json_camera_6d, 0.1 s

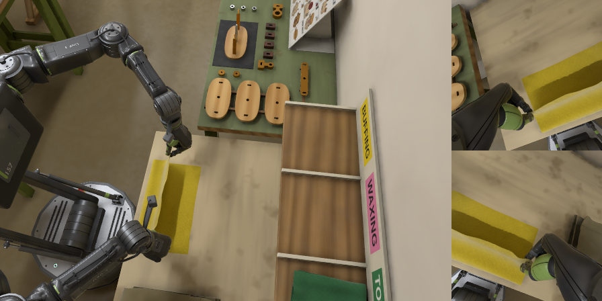R -230 270 1073, -48 14 86, 82 42 39, 0, tips 14 40 125, 16 52 126, 7 45 63, -10 43 56, -22 42 51. L -188 9 1204, -53 54 65, -84 -27 -47, 0, tips 15 -40 125, 18 -51 126, 7 -45 63, -10 -43 56, -22 -42 51. Base. Camera 1145, -1 -47 -88
{"right": {"position": [-0.230, 0.270, 1.073], "rotation": [0.306, -0.898, 0.317, 0.821, 0.417, 0.390], "gripper": 0.000, "thumb": [0.014, 0.040, 0.125], "index": [0.016, 0.052, 0.126], "middle": [0.007, 0.045, 0.063], "ring": [-0.010, 0.043, 0.056], "little": [-0.022, 0.042, 0.051]}, "left": {"position": [-0.188, 0.009, 1.204], "rotation": [0.080, 0.799, -0.596, -0.842, -0.266, -0.470], "gripper": 0.000, "thumb": [0.015, -0.040, 0.125], "index": [0.018, -0.051, 0.126], "middle": [0.007, -0.045, 0.063], "ring": [-0.010, -0.043, 0.056], "little": [-0.022, -0.042, 0.051]}, "base": [0.000, 0.000, 0.000]}

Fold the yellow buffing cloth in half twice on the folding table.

{"right": {"position": [-0.217, 0.276, 1.082], "rotation": [0.306, -0.898, 0.317, 0.820, 0.418, 0.390], "gripper": 0.000, "thumb": [0.015, 0.051, 0.121], "index": [0.018, 0.041, 0.122], "middle": [0.007, 0.045, 0.063], "ring": [-0.010, 0.043, 0.056], "little": [-0.021, 0.042, 0.051]}, "left": {"position": [-0.173, 0.017, 1.215], "rotation": [0.080, 0.799, -0.595, -0.842, -0.266, -0.469], "gripper": 0.000, "thumb": [0.017, -0.055, 0.120], "index": [0.019, -0.038, 0.121], "middle": [0.007, -0.045, 0.063], "ring": [-0.010, -0.043, 0.056], "little": [-0.022, -0.042, 0.051]}, "base": [0.000, 0.000, 0.000]}
